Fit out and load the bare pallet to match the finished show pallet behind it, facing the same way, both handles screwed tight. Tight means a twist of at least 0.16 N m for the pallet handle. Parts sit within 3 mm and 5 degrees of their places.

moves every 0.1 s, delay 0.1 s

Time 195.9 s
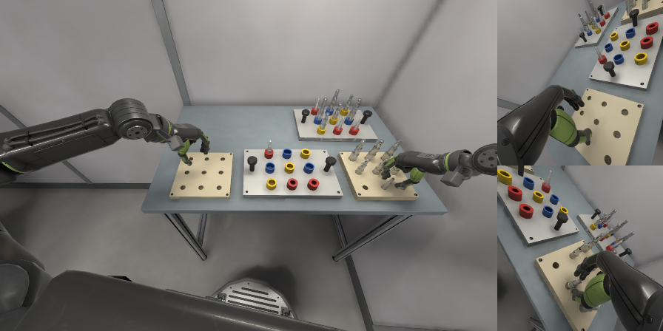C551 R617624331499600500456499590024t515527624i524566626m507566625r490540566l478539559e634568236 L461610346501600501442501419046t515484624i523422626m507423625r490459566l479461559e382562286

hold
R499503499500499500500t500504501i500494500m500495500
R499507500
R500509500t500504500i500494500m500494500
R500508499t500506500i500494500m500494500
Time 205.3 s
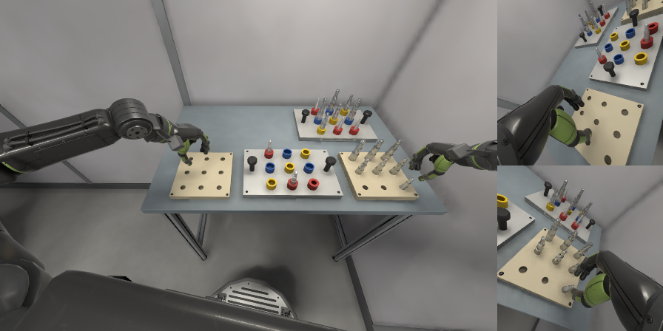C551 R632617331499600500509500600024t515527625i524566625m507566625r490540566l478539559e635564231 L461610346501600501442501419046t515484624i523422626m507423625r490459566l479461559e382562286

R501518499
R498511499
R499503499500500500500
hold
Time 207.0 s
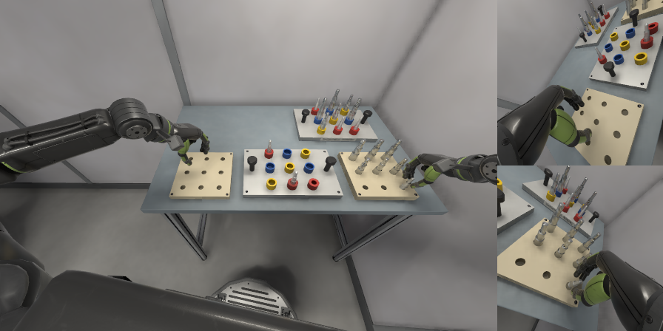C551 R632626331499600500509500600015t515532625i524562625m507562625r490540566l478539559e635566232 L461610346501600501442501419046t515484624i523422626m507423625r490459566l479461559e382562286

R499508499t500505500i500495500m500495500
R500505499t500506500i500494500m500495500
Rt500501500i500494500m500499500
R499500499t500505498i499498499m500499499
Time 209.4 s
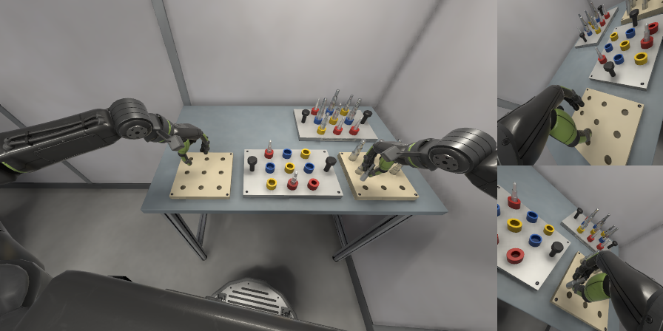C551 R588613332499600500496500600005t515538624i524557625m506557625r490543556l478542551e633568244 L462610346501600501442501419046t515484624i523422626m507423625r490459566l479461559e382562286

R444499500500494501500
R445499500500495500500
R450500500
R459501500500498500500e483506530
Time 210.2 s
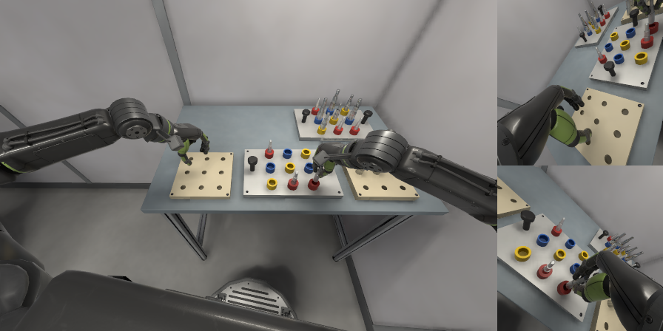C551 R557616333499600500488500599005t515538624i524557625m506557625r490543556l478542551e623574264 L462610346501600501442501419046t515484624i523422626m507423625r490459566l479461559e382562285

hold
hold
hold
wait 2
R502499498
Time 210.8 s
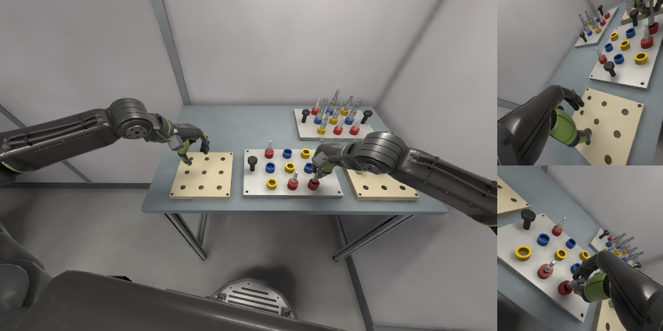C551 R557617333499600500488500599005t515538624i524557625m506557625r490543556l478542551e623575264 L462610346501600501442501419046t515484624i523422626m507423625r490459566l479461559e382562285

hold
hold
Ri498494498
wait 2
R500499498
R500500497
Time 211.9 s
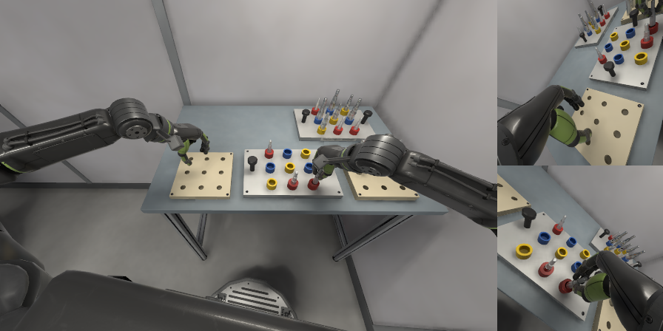C551 R557618332499600500488500599005t515538625i524557625m506557625r490543556l478542551e623575263 L462610346501600501442501419046t515484624i523422626m507423625r490459566l479461559e382562285

R500504499
R500503499
R500503499
R500504499
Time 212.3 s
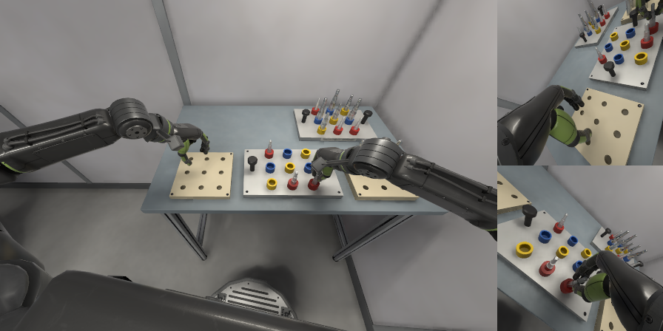C551 R557620332499600500488500599005t515538625i524557625m506557625r490543556l478542551e623576263 L462610346501600501442501419046t515484624i523422626m507423625r490459566l479461559e382562285

R501504499
R501504499
R501503499
R500503499
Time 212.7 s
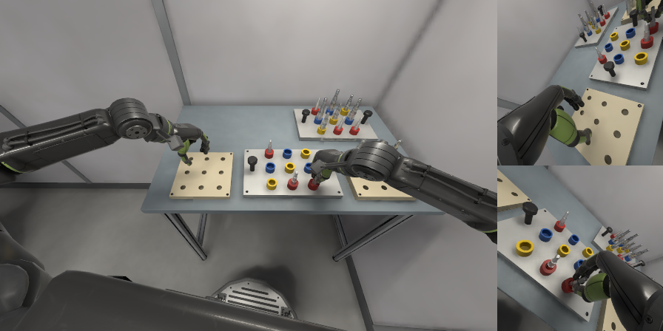C551 R557623332499600500488500599005t515538625i524557625m506557625r490543556l478542551e623577262 L462610346501600501442501419046t515484624i523422626m507423625r490459566l479461559e382562285

hold
R500500499
hold
hold
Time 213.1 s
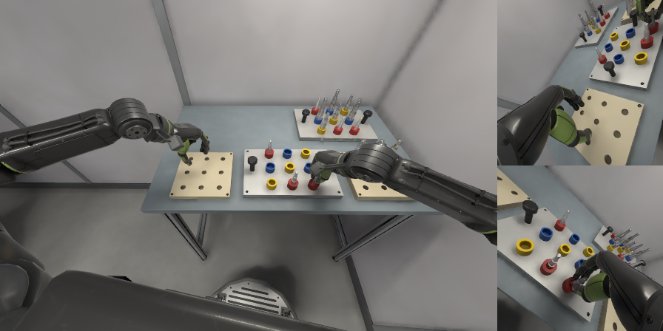C551 R557623332499600500488500599005t515538625i524557625m506557625r490543556l478542551e623578262 L462610346501600501442501419046t515484624i523422626m507423625r490459566l479461559e382562286

Rt500504499i499497499m500499500
R500498499t501500500i500500501m500500501
R500496499t500498500i500502500m500502500
R500492499t500496500i500504500m500504500
R501482499t500489499i500510499m500511499r500499502l500499501
R502473499500499500500t500489500i500510500m500511500r500499504l500498504
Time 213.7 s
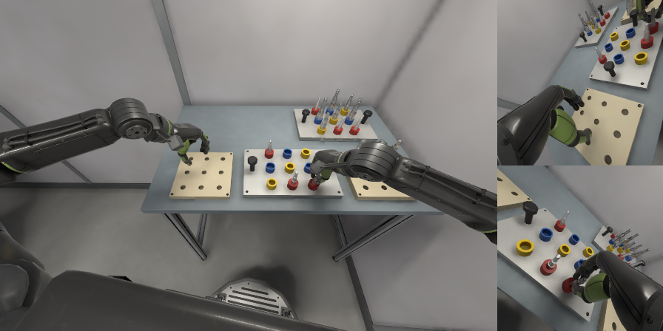C551 R557621332499600500488500599011t515534625i524560626m506560625r490543556l478542551e623576263 L462610346501600501442501419046t515484624i523422626m507423625r490459566l479461559e382562285

R506472500500497500500t500493500i500506500m500506500r500499503l500499503
R512476503500495500500r500499506l501499505
R525486508500493500500r500499505l501499504
R538493513500491500500r500499505l501499504e512488482
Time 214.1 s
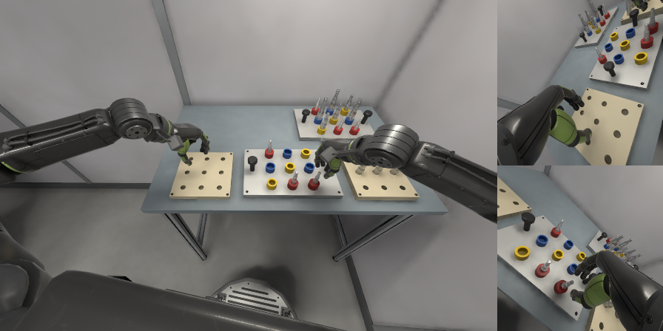C551 R561610333499600500482500598028t515526625i524568626m506568625r490541562l478540556e626571260 L462610346501600501442501419046t515484624i523422626m507423625r490459566l479461559e382562285

R547498515500489500500r500500502
R551499516501489500500r500500502
R551500516501488500500r500500501l500500501
R550499516500488500500
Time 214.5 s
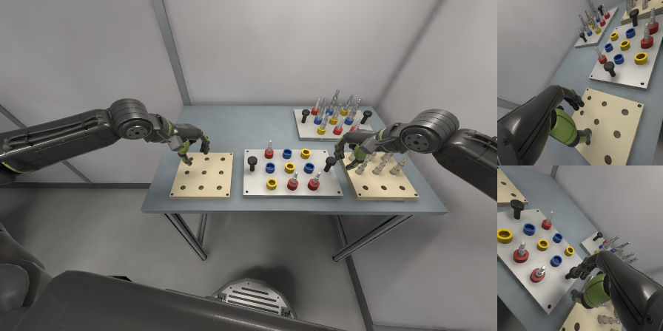C551 R581610340499600500467500594027t515526625i524568626m506568625r490540566l479539559e630568253 L462610346501600501442501419046t515484624i523422626m507423625r490459566l479461559e382562285

R546501515500489500500
R539505512501490500500
R525513507501493500500
R513520503500495499500
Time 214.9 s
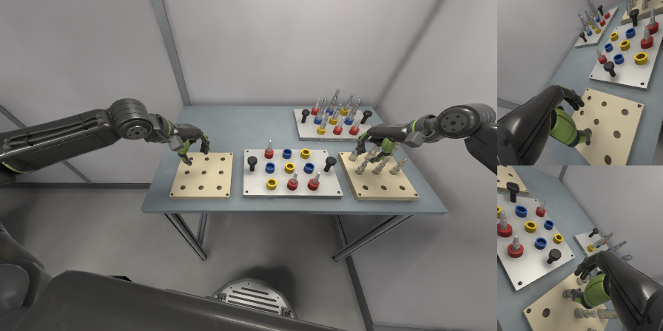C551 R600612347498600500453499588027t515526625i524568626m506568625r490540566l479539560e629569253 L462610346501600501442501419046t515484624i523422626m507423625r490459566l479461559e382562285

R505521501
R501517500
R500510499
hold
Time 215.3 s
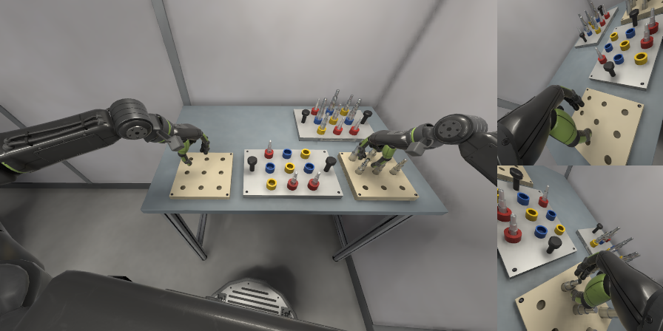C551 R602621347499600500450500587027t515526625i524568626m506568625r490540566l479539560e628572254 L462610346501600501442501419046t515484624i523422626m507423625r490459566l479461559e382562285

R500500499
hold
hold
R499499499
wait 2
R499499499
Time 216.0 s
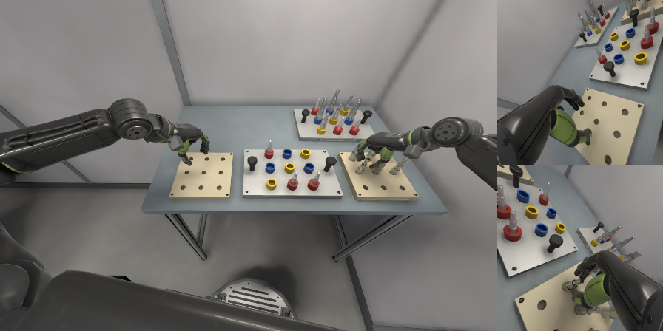C551 R602621347499600500450500587027t515526625i524568626m506568625r490540566l479539560e628572254 L461610346501600501442501419046t515484624i523422626m507423625r490459566l479461559e382562285

hold
hold
R499498499
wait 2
R500503499t500506500i500494500m501496500
R500508499
R500509499t500506500i500494500m500495500
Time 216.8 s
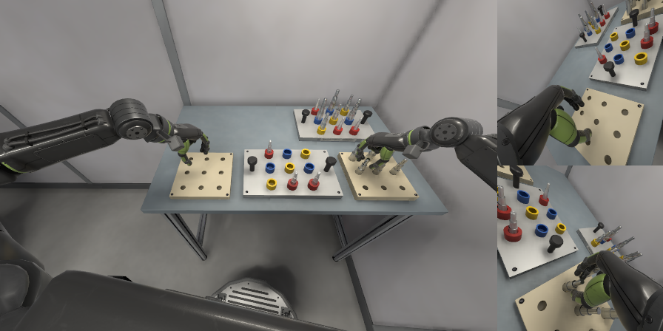C551 R602622347499600500450500587023t515528625i524565626m506566625r490540566l479539560e628573254 L462610346501600501442501419046t515484624i523422626m507423625r490459566l479461559e382562285

R500507499t500505500i500494500m500495500
R500505499t500505500i500494500m500495500
Rt500505500i500494500m500495500e500498501
R499500499t500500499i500499499m500495500
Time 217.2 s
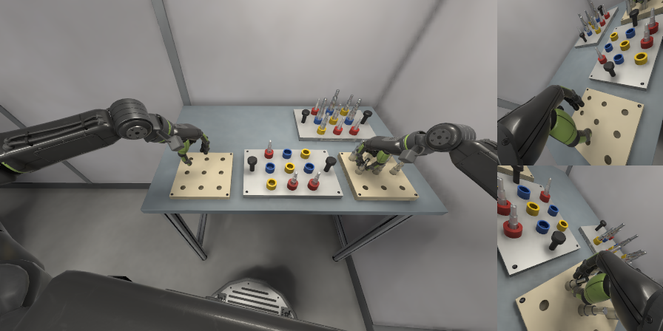C551 R601626347499600500450500587011t514533625i524558626m506560625r490540566l479539560e628573254 L462610346501600501442501419046t515484624i523422626m507423625r490459566l479461559e382562285

Rt501505499i499497499m500499500
Rt502511496i499495498m500498498r500500498l500500498
Rt502514496i499494498m500497498r500500497l501500497
Rt501512496
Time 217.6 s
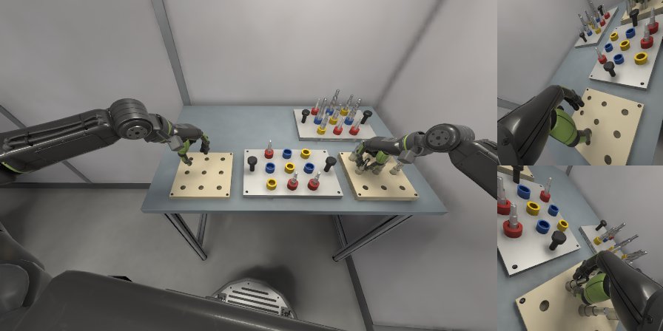C551 R601626347499600500450500587009t515534624i524558626m507559625r490540564l479539558e628573254 L462610346501600501442501419046t515484624i523422626m507423625r490459566l479461559e382562285

R500499499t501511497i498493498m499495498r500500497l501501497
Rr500500497
R500497499l500500498
R500494499t502512497r500500497l500500498
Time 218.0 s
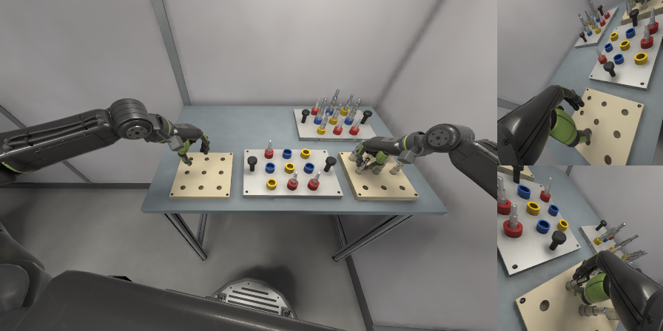C551 R601626347499600500450500587009t514534624i524558626m506559625r490540561l479540555e628573254 L462610346501600501442501419046t515484624i523422626m507423625r490459566l479461559e382562285

R500485499l500500498
R500476499t502513496i499492497r500501497l500501498
R497467499t502514495i499491497m500494497l500501498
R493462498t502515495r500501498
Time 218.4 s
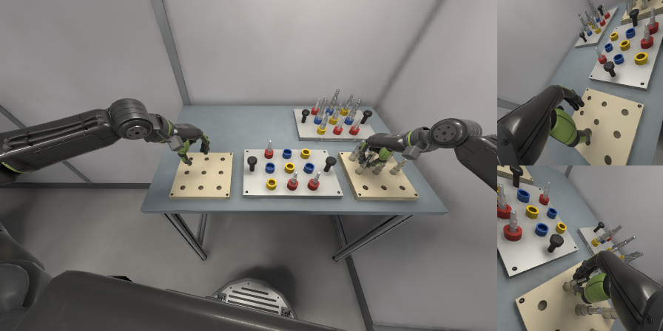C551 R601619347499600500450500587009t514535625i524557626m506559625r490541558l479540553e629570254 L461610346501600501442501419046t515484624i523422626m507423625r490459566l479461559e382562285

R485460496l500501499
R475461494500501500500r500501499l500501499
R465462493
R459464492500502500500e497487510
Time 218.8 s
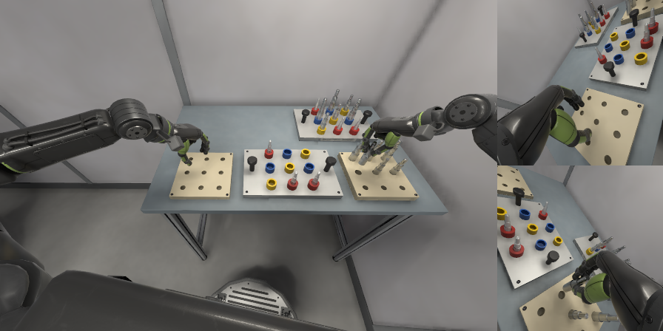C551 R593603346499600500451500587008t514535624i525557626m506559625r490542557l478541551e629565255 L461610346501600501442501419046t515484624i523422626m507423625r490459566l479461559e382562285

R456471492500502500500r499501499e496489511
R455480491500502500500e494492514
R455490491500503500500e492496516
R455496491500503501500e490498518
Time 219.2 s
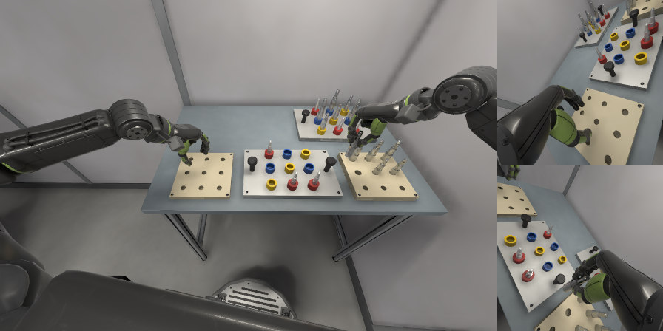C551 R572592342500600500454500589008t514535624i525557626m506559625r490543556l478542551e627562261 L462610346501600501442501419046t515484624i523422626m507423625r490459566l479461559e382562285

R455497491500503501500
R456499490
R456500491500502500500
R456503491500503500500
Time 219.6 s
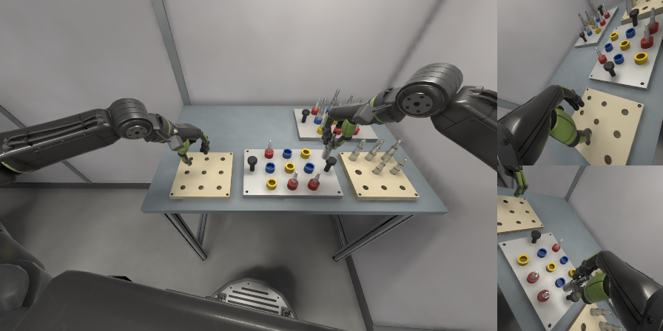C551 R552592339499600500458500591008t514535624i525557626m506559625r490543556l478542551e621561270 L462610346501600501442501419046t515484624i523422626m507423625r490459566l479461559e382562285

R455509491500503500500
R456516491500502500500
R457524490
R460529491500501500500
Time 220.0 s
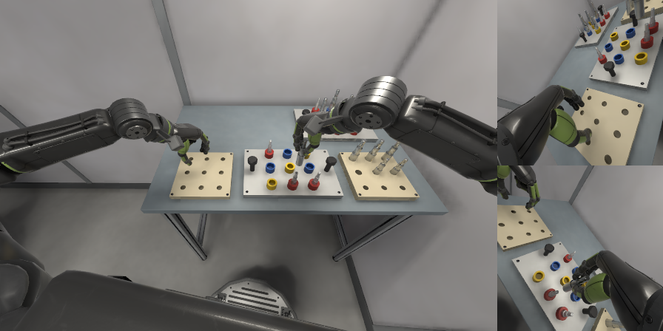C551 R536597336499600500460500592008t514535624i525557626m506559625r490543556l478542551e612565280 L462610346501600501442501419046t515484624i523422626m507423625r490459566l479461559e382562285

R468530492e479516515
R477527494501501501500i497491496e485513509
R487520496
R495513497
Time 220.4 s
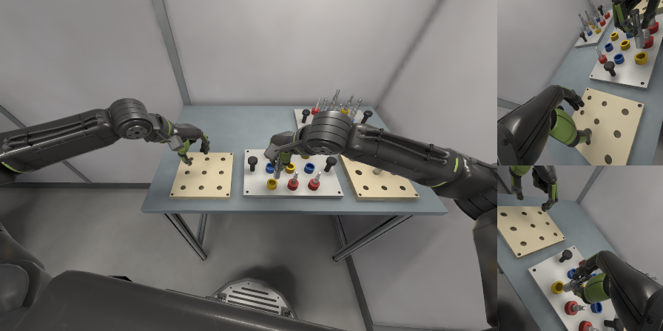C551 R522611333498600500462500592008t514535624i524557626m506559625r490543556l478542551e605571285 L462610346501600501442501419046t515484624i523422626m507423625r490459566l479461559e382562285

R500506499500500500500
hold
hold
hold
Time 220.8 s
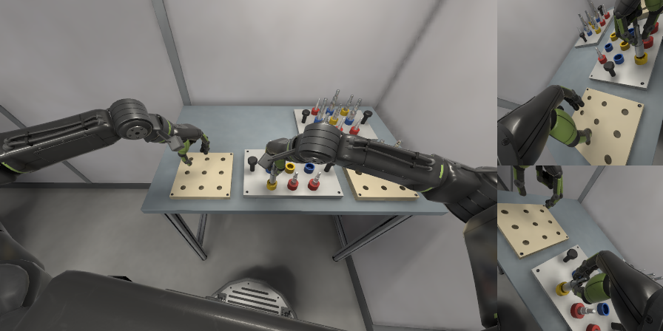C551 R522613333499600500462500592008t514535624i524557625m506559625r490543556l478542551e605573285 L462610346501600501442501419046t515484624i523422626m507423625r490459566l479461559e382562285

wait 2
R502498498
hold
R502498499
hold
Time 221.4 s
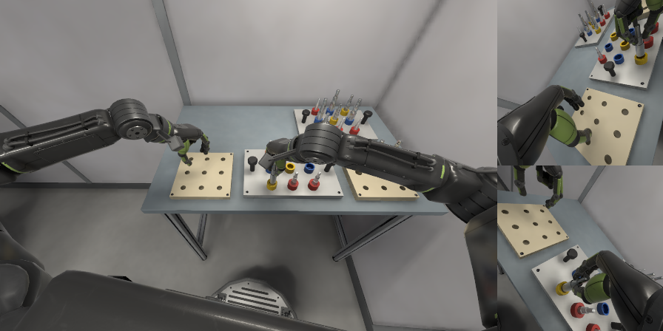C551 R522613333498600500462500592008t514535624i524557625m506559625r490543556l478542551e605572285 L462610346501600501442501419046t515484624i523422626m507423625r490459566l479461559e382562285

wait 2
R500499498
R499500498
R499502498
R501503499
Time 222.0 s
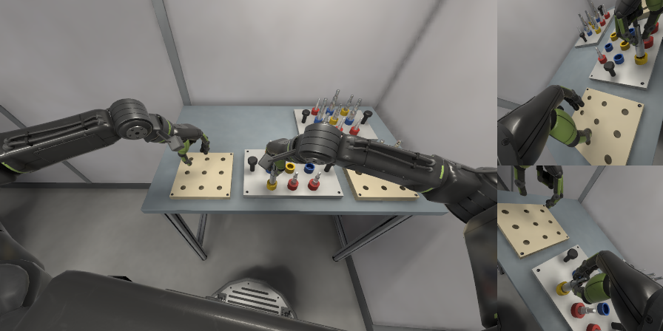C551 R522614333498600500462500592008t514535624i524557625m506559625r490543556l478542551e605573285 L462610346501600501442501419046t515484624i523422626m507423625r490459566l479461559e382562285

R501503499
R501503499
R501503498
R501504498
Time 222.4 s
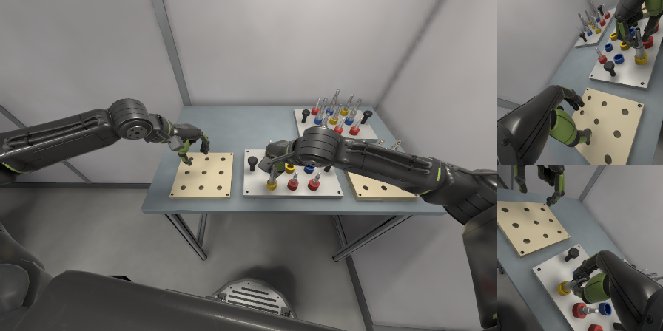C551 R522616333498600500462500592008t514535624i524557625m506559625r490543556l478542551e605574284 L462610346501600501442501419046t515484624i523422626m507423625r490459566l479461559e382562285

R501504499
R501504499
R501503499
R500503499
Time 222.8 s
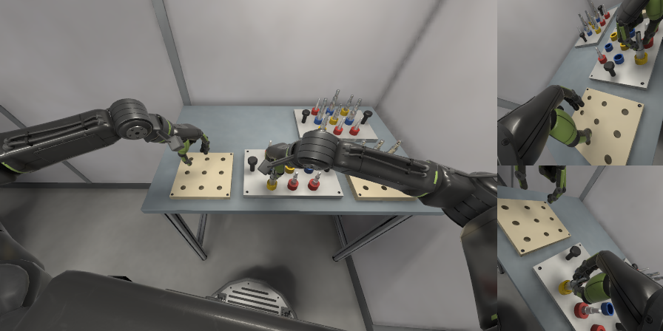C551 R522618333498600500462500592008t514535624i524557625m506559625r490543556l478542551e605575284 L462610346501600501442501419046t515484624i523422626m507423625r490459566l479461559e382562285

R500503499
R501503498
R501501499
hold
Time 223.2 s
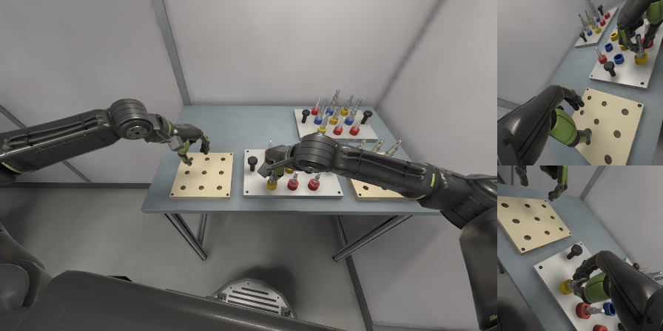C551 R522620333498600500462500592008t514535624i524557625m506559625r490543556l478542551e605576284 L462610346501600501442501419046t515484624i523422626m507423625r490459566l479461559e382562285

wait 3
Rt501511497i499493498m500495498
R501498498t500504499i500498499m500498499
R501495498t500499500i500501500m500501500
R501491499t500497500i500503500m500503500
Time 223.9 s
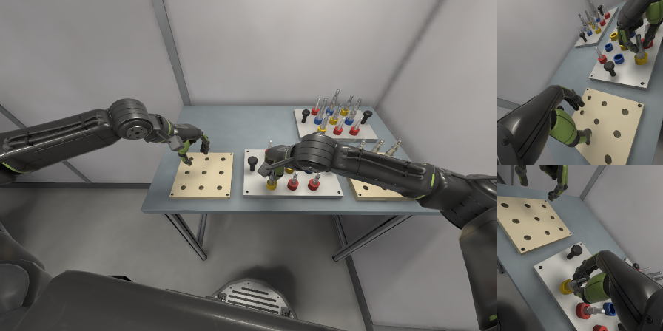C551 R522620332499600500462500592009t514534625i524558626m506559625r490543556l478542551e605576284 L462610346501600501442501419046t515484624i523422626m507423625r490459566l479461559e382562285

R501479499t500495500i500505500m500505500
R502468499t501491500i500510500m500510500r500500503l500499504
R507462499t501493500i499508500m500507500r500499504l500499503
R514462501t501496500m500503500r500498507l501498506
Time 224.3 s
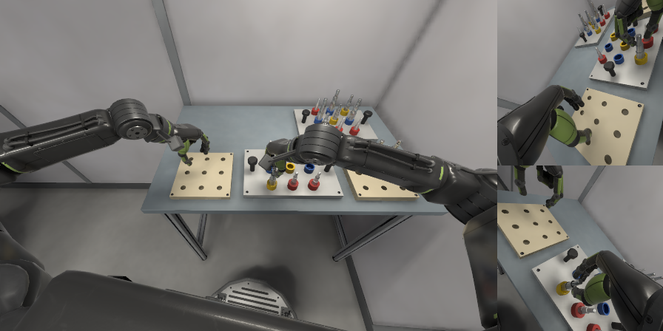C551 R522609333498600500462499592024t514527625i524565626m506567625r490542558l478541553e605570285 L462610346501600501442501419046t515484624i523422626m507423625r490459566l479461559e382562285

R528471504500499500500r500499504l500499503e518480489
R542482505r500501503l500500503
R551492506500498500500r500500502l500500502
R554497507r500500502
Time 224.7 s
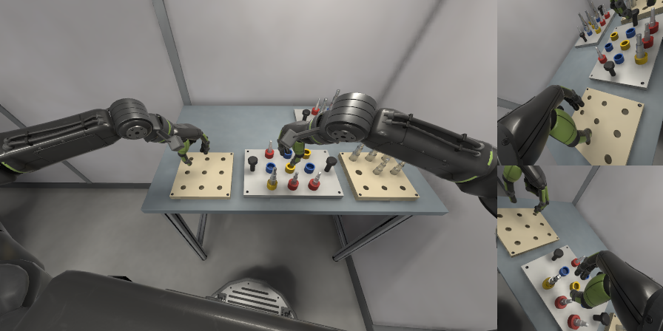C551 R536599335499600500461499592028t515525625i523568626m506568625r490542563l478540557e616564276 L462610346501600501442501419046t515484624i523422626m507423625r490459566l479461559e382562285

R555499507500498500500
R554499507500497500500r500500501l501500501
R554499507500497500500r500499501
R554500507500497500500
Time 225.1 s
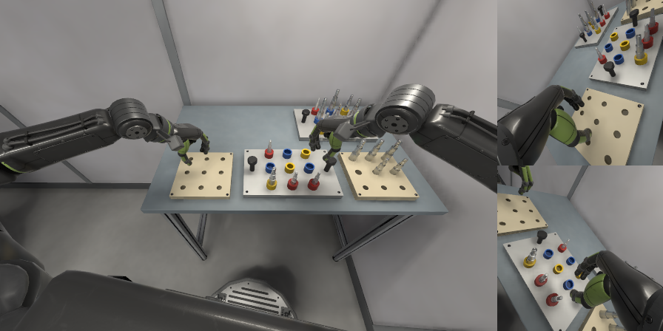C551 R560599338499600500457499590028t515525625i523568626m506568625r490541565l478539559e625564263 L462610346501600501442501419046t515484624i523422626m507423625r490459566l479461559e382562285

R554499508500496500500r500499501
R554499508500496500500e509495483
R554499507500497500500
R554500507500497499500
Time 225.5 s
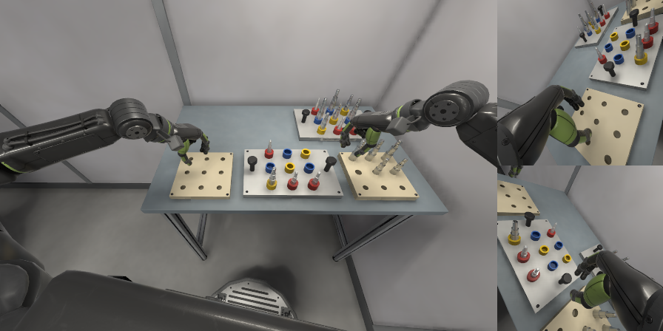C551 R583599342499600500452500588028t515525625i523568626m506568625r490540566l479540559e630563254 L461610346501600501442501419046t515484624i523422626m507423625r490459566l479461559e382562285

R554502507
R553508507500498500500
R549517506
R542527505
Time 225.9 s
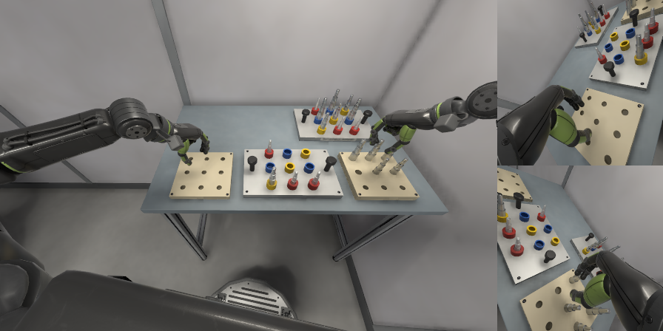C551 R607601346498600500450499586028t515525625i523568626m506568625r490540566l479540559e630565253 L462610346501600501442501419046t515484624i523422626m507423625r490459566l479461559e382562285

R528534503500499499500
R515536502
R505530500e498507501
R500521499e499504500
